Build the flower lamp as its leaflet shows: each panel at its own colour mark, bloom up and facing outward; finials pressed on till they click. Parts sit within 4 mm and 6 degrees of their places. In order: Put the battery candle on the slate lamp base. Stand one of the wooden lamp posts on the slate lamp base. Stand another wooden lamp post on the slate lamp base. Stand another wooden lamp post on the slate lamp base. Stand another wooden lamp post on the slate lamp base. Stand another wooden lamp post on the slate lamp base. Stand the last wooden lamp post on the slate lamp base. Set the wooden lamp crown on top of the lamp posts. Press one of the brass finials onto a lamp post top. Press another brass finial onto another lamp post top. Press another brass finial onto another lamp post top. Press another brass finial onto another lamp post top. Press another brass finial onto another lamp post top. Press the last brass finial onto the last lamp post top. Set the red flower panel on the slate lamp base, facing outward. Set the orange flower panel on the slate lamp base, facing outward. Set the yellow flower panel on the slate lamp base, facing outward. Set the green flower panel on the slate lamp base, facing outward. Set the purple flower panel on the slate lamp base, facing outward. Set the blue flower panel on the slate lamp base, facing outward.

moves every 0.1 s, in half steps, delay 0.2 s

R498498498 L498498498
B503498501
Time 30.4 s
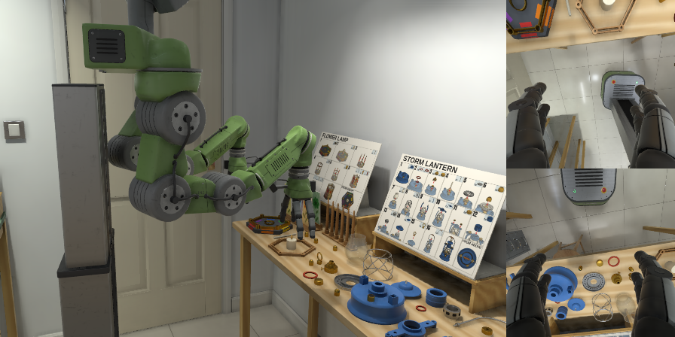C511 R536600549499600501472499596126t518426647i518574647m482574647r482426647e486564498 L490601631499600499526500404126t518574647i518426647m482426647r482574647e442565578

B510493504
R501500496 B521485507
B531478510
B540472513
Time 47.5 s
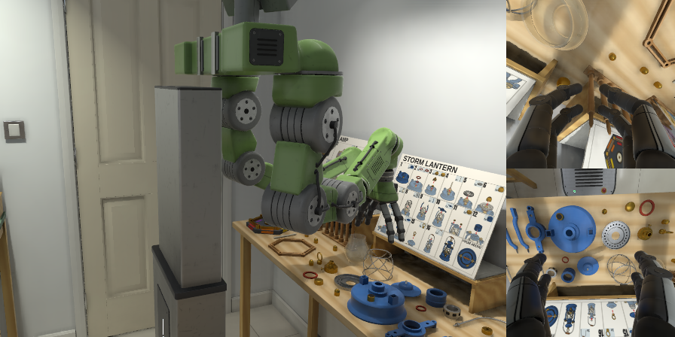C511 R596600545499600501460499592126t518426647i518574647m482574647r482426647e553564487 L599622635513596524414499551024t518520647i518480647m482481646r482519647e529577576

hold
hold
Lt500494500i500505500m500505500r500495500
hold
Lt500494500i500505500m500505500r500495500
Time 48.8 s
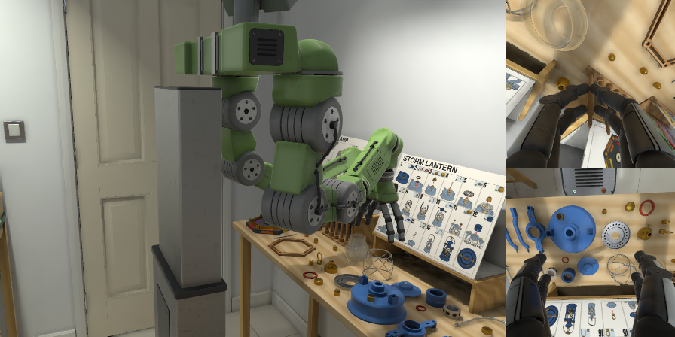C511 R596600545499600501460499592126t518426647i518574647m482574647r482426647e553564487 L599622634513596524414499551000t518505647i518492648m482487646r482513646e529577576

Lt500489494i500514492m500516493r500483493
Lt500489494i500516492m500517492r500483492
L497486496
L498470498m500517493
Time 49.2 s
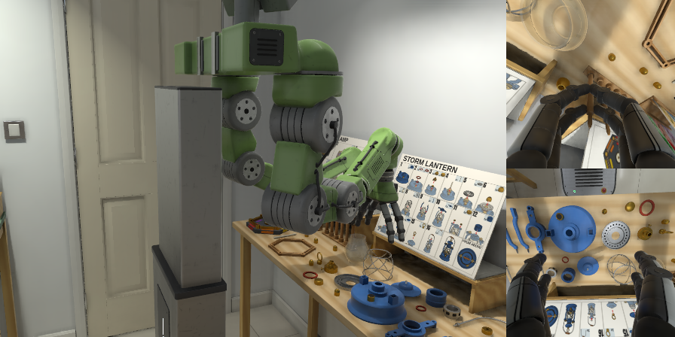C511 R596600545499600501460499592126t518426647i518574647m482574647r482426647e553564487 L599622634513596524414499551000t518504646i518493646m482488646r482511646e529577576

L496458501
L490458500
L472466505498498500500
L449480511498494500500
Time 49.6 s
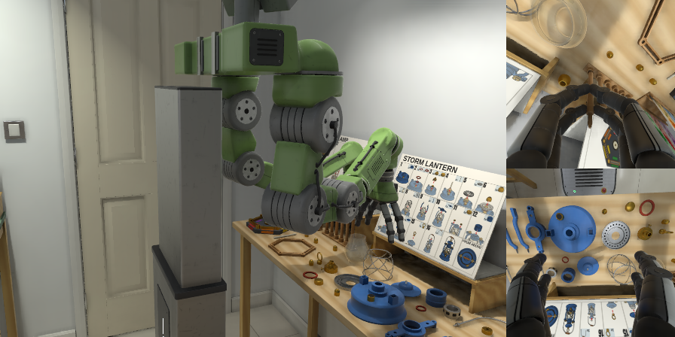C511 R596600545499600501460499592126t518426647i518574647m482574647r482426647e553564487 L598615635513596524414499550000t518504646i518493646m482489646r482511646e529575576

L431486526500490500500
L423488546500488500500
L422488564500486500500
L428492578500488502500
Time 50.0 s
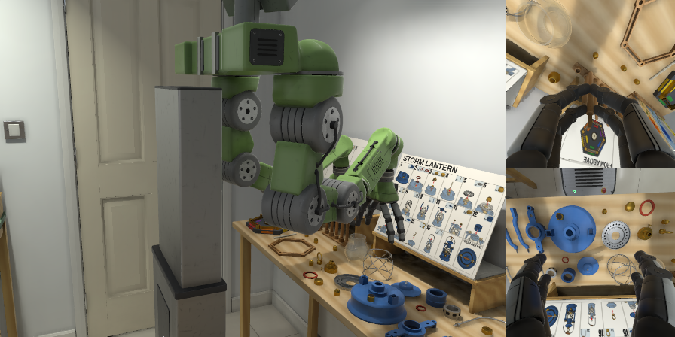C511 R596600545499600501460499591126t518426647i518574647m482574647r482426647e553564487 L585612641512596524411500545000t518504646i518493646m482489646r482511646e523576577

L434496585500490502500
L436498586500488500500
L436496586502488500500
L436494584502488500500
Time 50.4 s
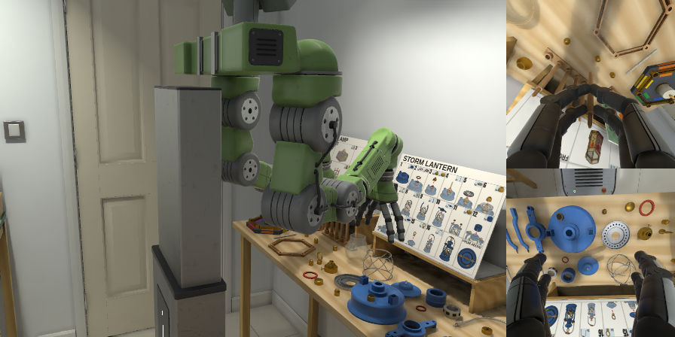C511 R596600545499600501460499592126t518426647i518574647m482574647r482426647e553564487 L570611658509597524407500537000t518504646i518493646m482489646r482511646e519574585

L436496584502488502500
L436498586502488502500
L438498588502488500500
L441498590502488500500
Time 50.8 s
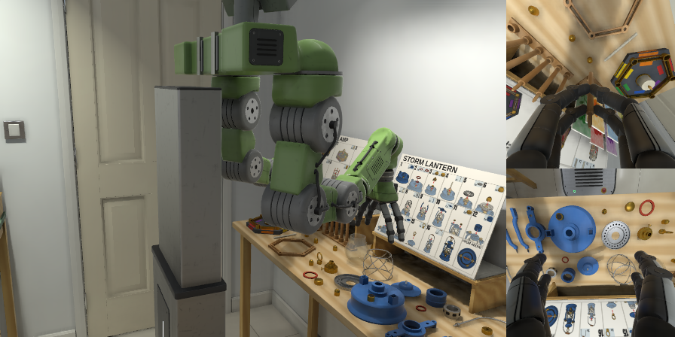C511 R596600545499600501460499592126t518426647i518574647m482574647r482426647e553564487 L556611677507597525404499529000t518504646i518493646m482489646r482511646e517570596

Re502498502 L438496588504490499500e488476561
L438494586504488499500
L439494580502488500500
L445492570502488502500
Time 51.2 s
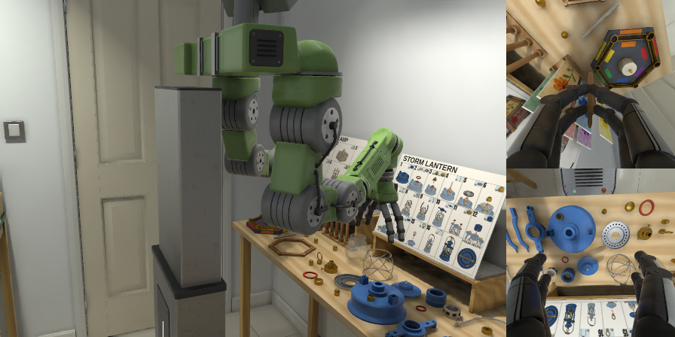C511 R596601545499600501460499591126t518426647i518574647m482574647r482426647e552564487 L543611697505597526402500521000t518504646i518493646m482489646r482511646e514564609

L457502554502490502500
L475512531
L488516512504498499500
hold
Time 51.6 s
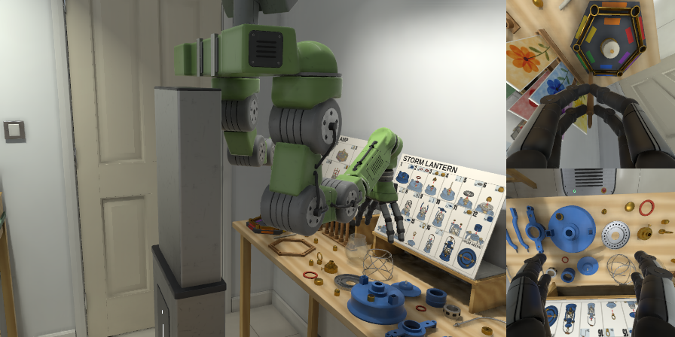C511 R596600545499600501460499591126t518426647i518574647m482574647r482426647e552564487 L534612709503597526401499514000t518504646i518493646m482489646r482511646e512557618

hold
hold
L499498496500500500500
hold
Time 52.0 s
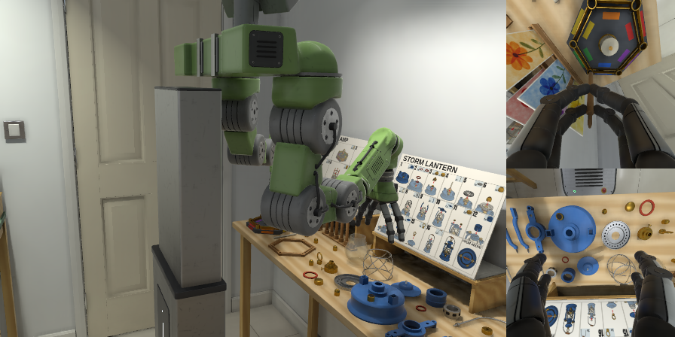C511 R596600545499600501460499592126t518426647i518574647m482574647r482426647e553564487 L534613709503596527401499514000t518504646i518493646m482489646r482511646e511558618

L504498497
L506498497
L506500497
L501504496
L499508496
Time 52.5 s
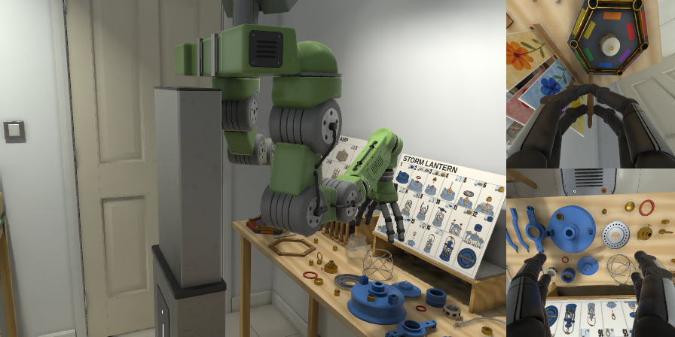C511 R596600545499600501460499592126t518426647i518574647m482574647r482426647e553564487 L534614710503596527401499514000t518504646i518493646m482489646r482511646e512557618

L499508496
L500508498
L500508498
L499508496
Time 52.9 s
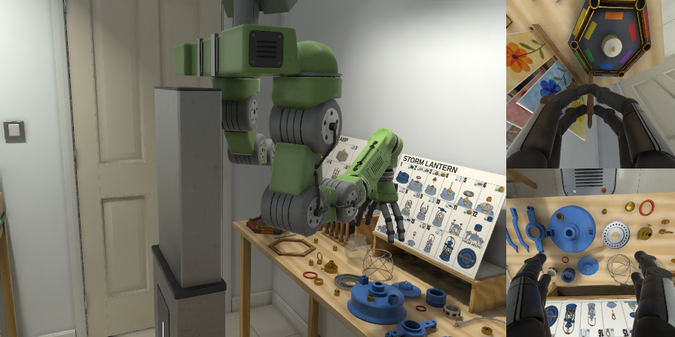C511 R596600545499600501460499592126t518426647i518574647m482574647r482426647e553564487 L535616709503596527401499514000t518504646i518493646m482489646r482511646e512558618

L499508496
L499508496
L499506496
L499504496
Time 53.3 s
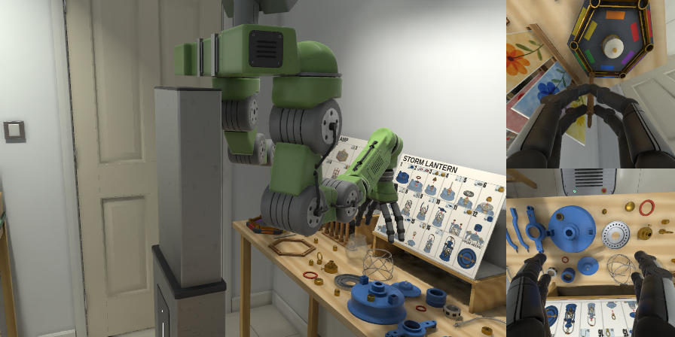C511 R596600545499600501460499592126t518426647i518574647m482574647r482426647e553564487 L535618709503596527401499514000t518504646i518493646m482489646r482511646e512558618

hold
hold
hold
hold
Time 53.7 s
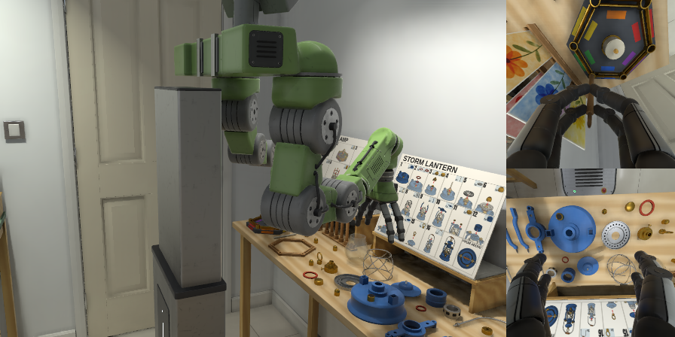C511 R596600545499600501460499592126t518426647i518574647m482574647r482426647e553564487 L535619709503596527401499514000t518504646i518493646m482489646r482511646e512558618

hold
L497496494
hold
L499496496
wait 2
Lt500490495i500515493
Lt500496497i500509495m500511495r500489495
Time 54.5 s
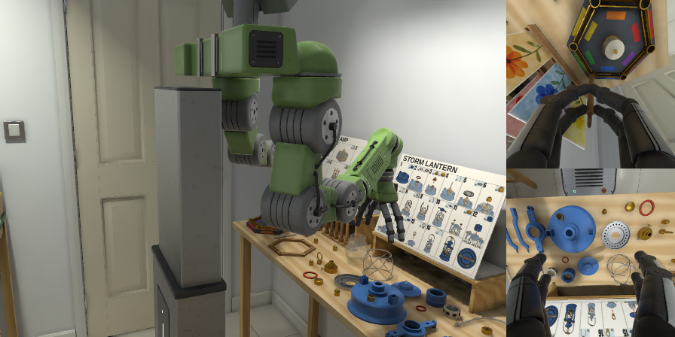C511 R596600545499600501460499592126t518426647i518574647m482574647r482426647e553564487 L535619709503596527401499514000t518504646i518493646m482489646r482511646e512559618

Lt500508500i500497499m500500499r500500499
Lt500515500i500488500m500492500r500508500
Lt500514501i500487501m500491500r500509500
Lr500508501
Lm500497501r500504501
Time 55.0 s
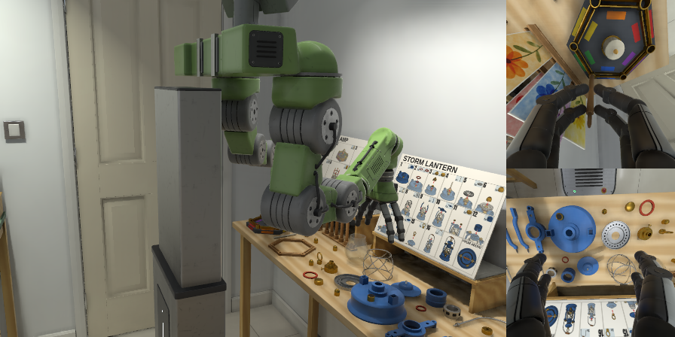C511 R596600545499600501460499592126t518426647i518574647m482574647r482426647e553564487 L535619709503596527401499514017t518517646i518484646m482483646r482517646e512559618

Lr500501500
L497494496
L499474496
L499452496
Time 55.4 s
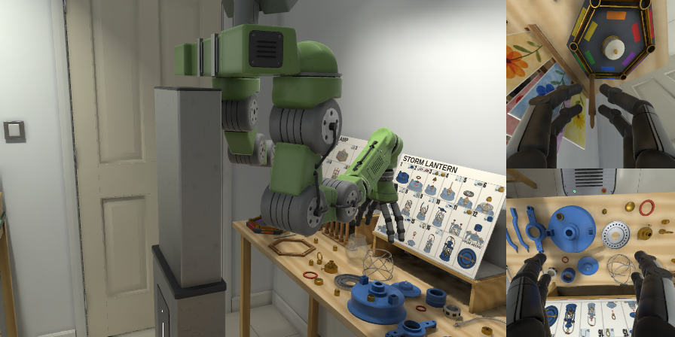C511 R596600545499600501460499592126t518426647i518574647m482574647r482426647e553564487 L535619709503596527401499514024t518520647i518480646m482479647r482520646e512559618

L499440496
L501442494
L509460484500504500500
L521482470500508500500
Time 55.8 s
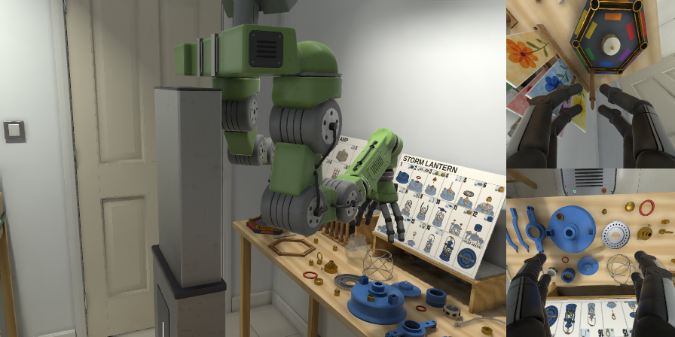C511 R596600545499600501460499592126t518426647i518574647m482574647r482426647e553564487 L535608709503596527401499514024t518520647i518480646m482480647r482520646e512556618

L538496451498510500500
L554496436498510500500
L562496424500510500500
L565496418500512500500
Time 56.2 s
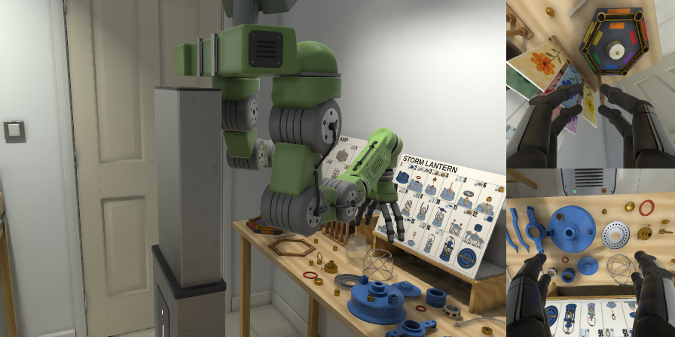C511 R596600545499600501460499592126t518426647i518574647m482574647r482426647e553564487 L543606700505596527402499520024t518520647i518480646m482480647r482520646e514560611

L569500417498512500500
L571500419498512500500
L571500419498514500500
L571500417498514500500
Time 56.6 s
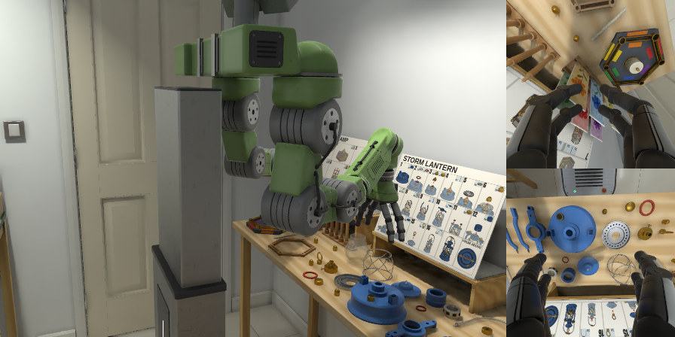C511 R596600545499600501460499592126t518426647i518574647m482574647r482426647e553564487 L558606683507596527404499529024t518520647i518480646m482480647r482520646e519565600

L570500415498514500500
L570500413500514500500
L572500412500514500500
L572500412498514500500
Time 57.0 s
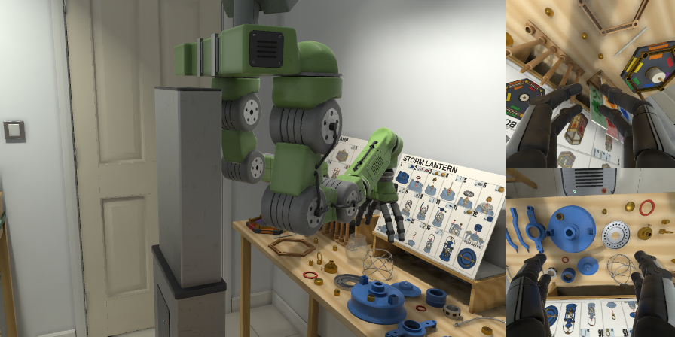C511 R596600545499600501460499592126t518426647i518574647m482574647r482426647e553564487 L573606666509596526408499538024t518520647i518480646m482480647r482520646e523568591

L571500417498512498500
L568502423498510498500
L556502437498510500500
L543502454500510500500
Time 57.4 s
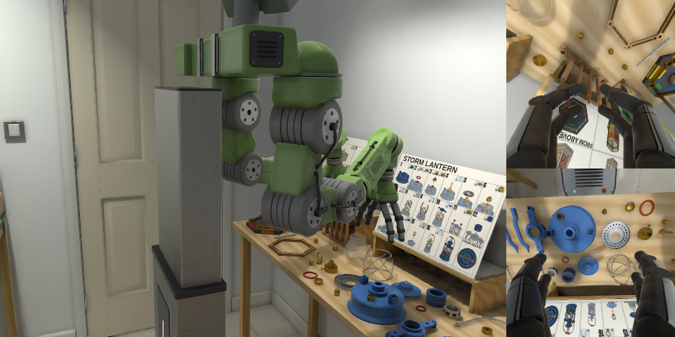C511 R596600545499600501460499592126t518426647i518574647m482574647r482426647e553564487 L588607649511596524411499546024t518520647i518480646m482480647r482520646e527569583

L523512472500508498500
L510522486
L501516494
hold
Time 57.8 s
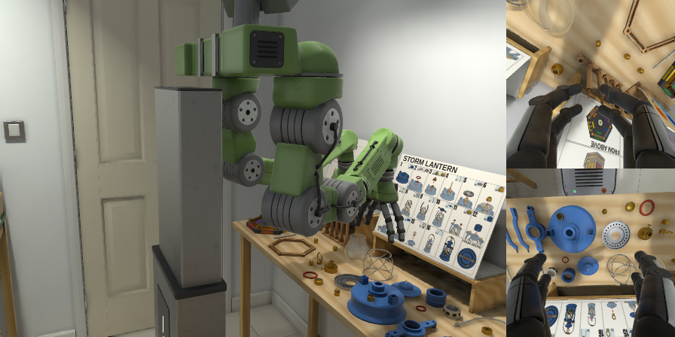C511 R596600545499600501460499591126t518426647i518574647m482574647r482426647e553564487 L595610642513596523414499551024t518520647i518480646m482480647r482520646e529570580

L500498498500500500500
L500498498
L500500498
L500512498
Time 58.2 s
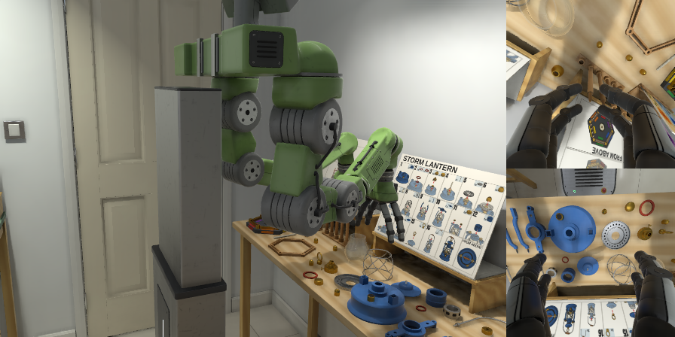C511 R596600545499600501460499592126t518426647i518574647m482574647r482426647e553564487 L595610642513596523414499551024t518520647i518480646m482480647r482520646e529570580

L500524498
L500528498
L499522496
L499510496
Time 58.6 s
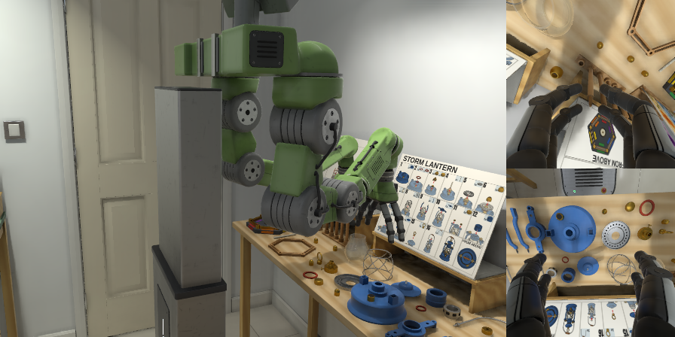C511 R596600545499600501460499592126t518426647i518574647m482574647r482426647e553564487 L595615642513596523414499551024t518520647i518480646m482480647r482520646e529572580

hold
L500498498
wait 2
L498502498
L498508498
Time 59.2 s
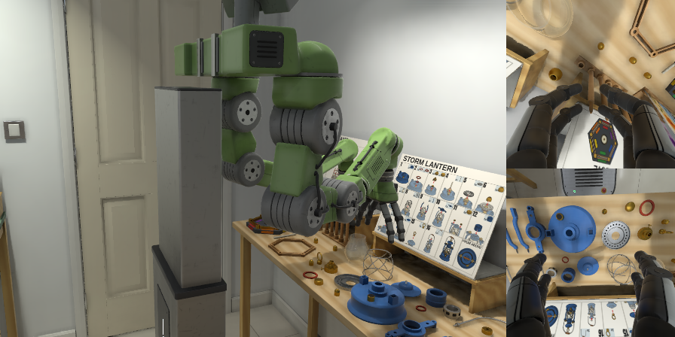C511 R596600545499600501460499592126t518426647i518574647m482574647r482426647e553564487 L595617642513596523414499551024t518520647i518480646m482480647r482520646e529572580

L498510498
L498508498
L498510498
L498512498
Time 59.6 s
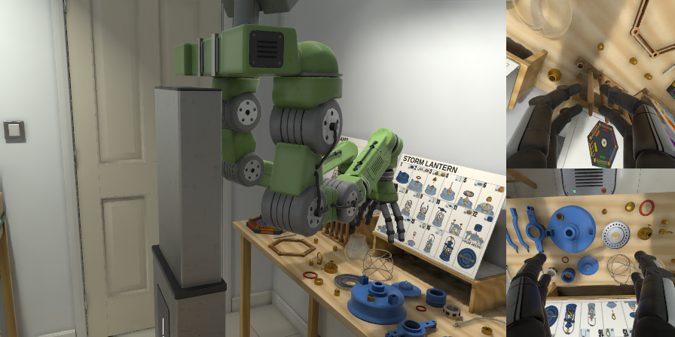C511 R596600545499600501460499592126t518426647i518574647m482574647r482426647e553564487 L595618643513596523414499551024t518520647i518480646m482480647r482520646e529573580

L500510498
L500508498
L499506496
L497506496
